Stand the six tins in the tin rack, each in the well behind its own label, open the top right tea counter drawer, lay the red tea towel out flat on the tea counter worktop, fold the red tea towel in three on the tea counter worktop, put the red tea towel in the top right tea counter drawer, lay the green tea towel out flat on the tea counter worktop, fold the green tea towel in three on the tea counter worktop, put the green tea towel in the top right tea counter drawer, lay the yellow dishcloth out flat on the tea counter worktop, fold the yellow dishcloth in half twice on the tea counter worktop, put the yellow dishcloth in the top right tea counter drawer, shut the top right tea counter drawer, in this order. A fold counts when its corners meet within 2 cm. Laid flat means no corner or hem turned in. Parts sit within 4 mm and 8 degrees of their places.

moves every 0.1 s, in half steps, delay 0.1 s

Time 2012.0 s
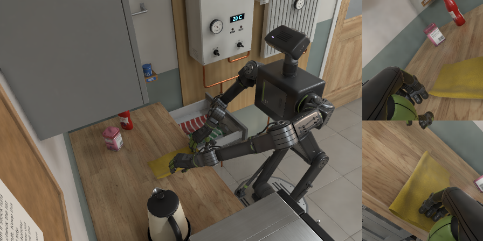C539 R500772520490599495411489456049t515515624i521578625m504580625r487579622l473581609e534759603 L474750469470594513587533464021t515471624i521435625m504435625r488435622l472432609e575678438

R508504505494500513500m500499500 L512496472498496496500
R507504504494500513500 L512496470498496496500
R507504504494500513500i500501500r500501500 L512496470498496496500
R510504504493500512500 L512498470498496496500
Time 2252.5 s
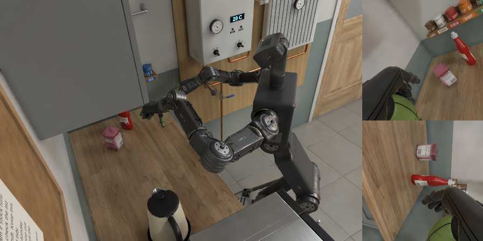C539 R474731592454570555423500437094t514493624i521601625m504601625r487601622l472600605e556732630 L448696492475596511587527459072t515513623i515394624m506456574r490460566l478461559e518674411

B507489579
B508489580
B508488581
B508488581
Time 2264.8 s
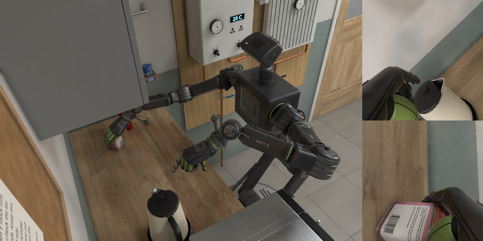C539 R381758541443579523462500408091t515494625i521599626m504601625r487600622l473603603e482726588 L488696422473596493594527522072t515513623i515394624m506456574r490460566l478461559e593675402

Rt500519502i499492502m500496501r500495500l499499500
Rt501529501i499486502m500492501r500497500l499501500
Rt501529498i499485501m500492500r500498500l500501500
Ri500485500m500494499r500498500
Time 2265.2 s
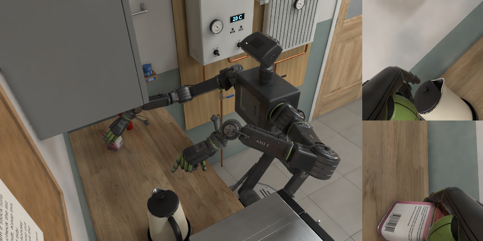C539 R381758541443579524462500408070t515510626i521593627m504595626r487596622l472603603e482726589 L488696422473596493594527522072t515513623i515394624m506456574r490460566l478461559e593675402

Rt501523497i500484500r500497500
Rt501524496i500483500m500495500r500496500
Rt501525496m500495500r500495500l500498501
Rt501526496i499482500m500494500
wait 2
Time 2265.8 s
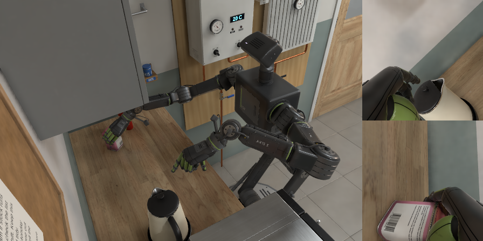C539 R381758541443579523462500408068t516509626i521592626m504593625r487593621l471604603e482726588 L488696422473596493594527522072t515513623i515394624m506456574r490460566l478461559e593675402

Rt501527496r500496500l500501500
hold
hold
Rl501498501
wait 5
Rt499528496r501496501l500498501
hold
hold
R503492502r500498500l501498501
R504486500
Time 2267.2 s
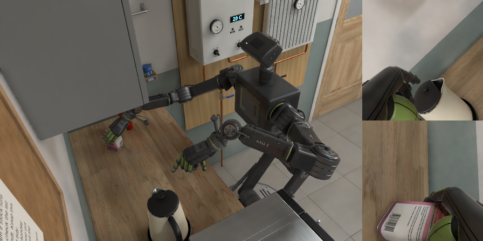C539 R382758541443579524462500408068t516509625i521591626m504592626r488592622l471602604e482726589 L488696422473596493594527522072t515513623i515394624m506456574r490460566l478461559e593675402

R509472494
R516462486
R524468480
R530480474t497528496l502499500
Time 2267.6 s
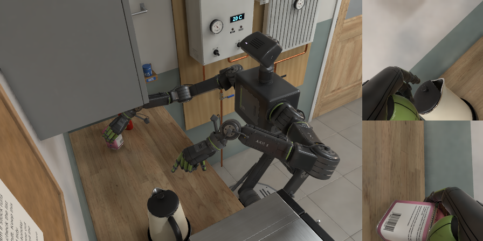C539 R384752538443579523462499408068t517509626i521592626m504593626r488592622l471601604e482725589 L488696422474596493594527522072t515513623i515394624m506456574r490460566l478461559e593675402

R535488467
R536488461
R539492456
R542494455
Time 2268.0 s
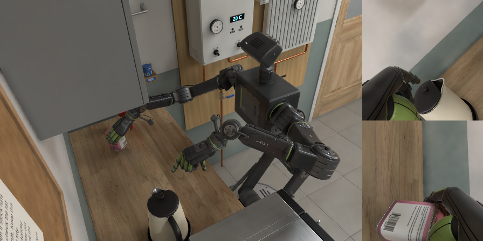C539 R391751530443579523462499408068t517509626i521591626m504592626r488592622l472601604e482728588 L488696422473596493594527522072t515513623i515394624m506456574r490460566l478461559e593675402

R542494455
R540492459
R540496459500498500500
R540498459500496500500t496529496i500483500
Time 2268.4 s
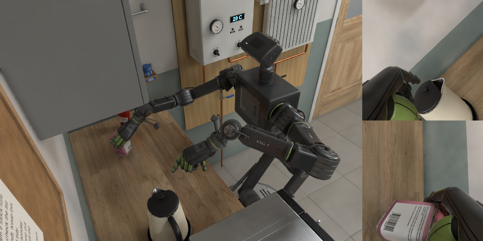C539 R400750520443579523462499407068t517509626i521591626m504592626r488592622l472601604e483730586 L488696422473596493594527522072t515513623i515394624m506456574r490460566l478461559e593675402

R540498459500496500500
R540498459500496500500
R542500460500496500500
R540502462498496499500
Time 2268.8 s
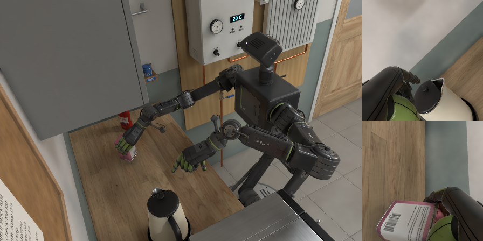C539 R408751511442579521465500406068t516508626i521591626m504592626r488592622l472601604e484733582 L488696422473596493594527522072t515513623i515394624m506456574r490460566l478461559e593675402

R538502462499496497500
R532504468501496498500
R526514476500496500500
R521524482t496529495m501497500l501500500
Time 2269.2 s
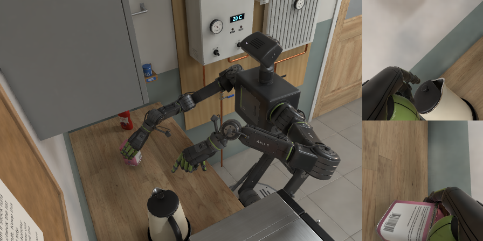C539 R415753503442579520468500405068t516508626i521591626m504592626r488592622l472601604e485735579 L488696422473596493594527522072t515513623i515394624m506456574r490460566l478461559e593675402

R513516491
hold
Rm500496500l501501499
hold
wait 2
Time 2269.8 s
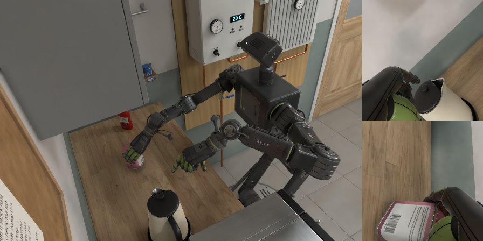C539 R416756502442579519468500405069t514508625i521591626m505592626r488593622l472603603e486736578 L488696422473596493594527522072t515513623i515394624m506456574r490460566l478461559e593675402

R501498503
hold
Rt499529496i499484500
R502496504
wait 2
R501498503
R501500503
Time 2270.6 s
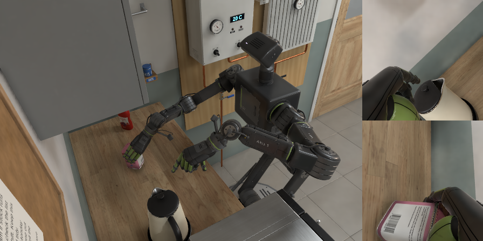C539 R416756502442579519468500405069t515508625i521591626m505592626r488593622l472603603e486736578 L488696422473596493594527522072t515513623i515394624m506456574r490460566l478461559e593675402

R502502501t500529496
R503502502
R502502504
R502500504
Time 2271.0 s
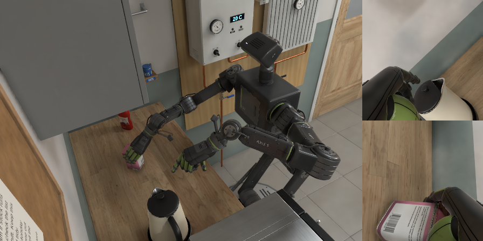C539 R416757502442579519468500405069t515508625i521591626m505592626r488592622l472603603e487737578 L488696422473596493594527522072t515513623i515394624m506456574r490460566l478461559e593675402

R501502503
R502502501
R503502502
R502502504
